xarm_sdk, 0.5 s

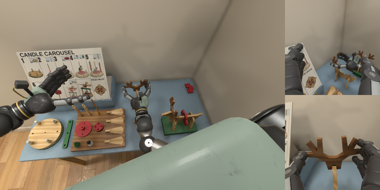R 529 -152 218, 98 -19 -3, -19 -98 0, 119, tips 0 -68 145, 23 62 147, 0 69 146, -23 56 149. L 477 97 414, 36 -93 -7, -93 -36 -5, 126, tips 0 76 145, 23 -74 147, 0 -74 147, -23 -74 147. Base. Camera 119 -25 778, 51 -21 -83, -37 -93 0
right.set_servo_cartesian([529.1, -152.0, 218.0, -177.8, -88.3, -13.3])
right.set_gripper_position(805)
right.move_thumb(0.0, -68.2, 144.5)
right.move_index(23.0, 61.8, 147.0)
right.move_middle(0.0, 68.9, 145.8)
right.move_ring(-23.0, 55.6, 148.6)
left.set_servo_cartesian([476.6, 97.4, 413.8, -145.2, -85.1, -103.7])
left.set_gripper_position(850)
left.move_thumb(0.0, 75.7, 144.9)
left.move_index(23.0, -74.1, 146.5)
left.move_middle(0.0, -74.1, 146.5)
left.move_ring(-23.0, -74.1, 146.5)
base.move(0.0, 0.0, 0.0)

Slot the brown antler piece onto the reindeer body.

right.set_servo_cartesian([528.9, -151.8, 212.5, -177.7, -88.4, -13.4])
right.set_gripper_position(705)
right.move_thumb(0.0, -52.2, 147.5)
right.move_index(23.0, 59.4, 147.8)
right.move_middle(0.0, 48.8, 149.8)
right.move_ring(-23.0, 54.6, 148.6)
left.set_servo_cartesian([476.7, 97.3, 413.7, -145.0, -85.1, -103.9])
base.move(0.0, -0.1, 0.0)
